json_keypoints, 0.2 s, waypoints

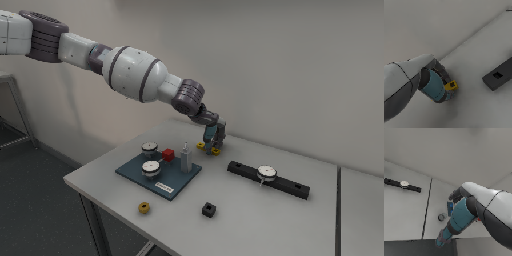R 653 -273 298, 0 0 -100, 100 0 0, 119, tips 21 -13 152, 30 130 154, 6 130 155. L 822 238 21, 0 -1 -100, -97 -24 0, 24, tips 21 -35 154, 30 -79 155, 6 -79 155. Camera 364 -251 439, 53 72 -45, 81 -59 0
{"right": {"points": [653.2, -272.9, 417.7, 583.9, -272.9, 297.6, 722.9, -272.9, 297.8], "thumb": [21.3, -13.5, 151.9], "index": [30.0, 129.6, 153.6], "middle": [5.7, 130.3, 154.5]}, "left": {"points": [821.7, 238.4, 140.9, 800.3, 232.1, 20.9, 843.3, 242.9, 20.8], "thumb": [21.3, -34.6, 153.8], "index": [29.5, -79.4, 154.9], "middle": [5.6, -79.3, 154.7]}}

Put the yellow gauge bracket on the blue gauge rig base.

{"right": {"points": [654.5, -272.7, 417.4, 585.1, -272.6, 297.3, 724.1, -272.7, 297.4], "index": [30.0, 129.5, 153.6], "middle": [5.7, 130.2, 154.5]}, "left": {"points": [822.3, 239.1, 137.7, 808.6, 235.1, 17.7, 836.4, 242.1, 17.7], "thumb": [21.9, -41.0, 151.8], "index": [29.5, -74.3, 153.4], "middle": [5.6, -76.2, 153.8]}}
